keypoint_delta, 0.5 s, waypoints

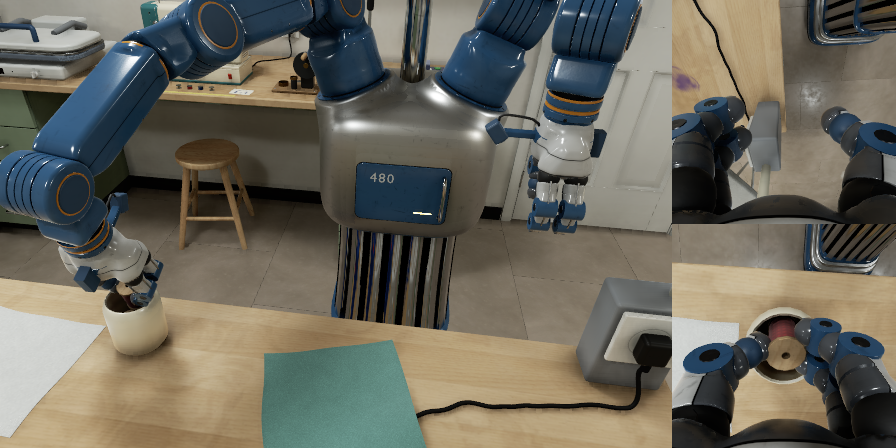R -293 461 536, 6 93 37, 99 0 -15, 17, tips 0 -21 115, 16 17 117, -16 20 117. L 273 324 546, 0 100 1, 15 -1 99, 59, tips 0 42 116, 15 -40 117, -15 -40 117. Camera 569, 1 55 83, 100 -1 0

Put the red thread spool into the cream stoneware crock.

R500498500488500502511499498t500493500i499508500m501507500 L500500500501500505500500496t500500500i500500501m500500501
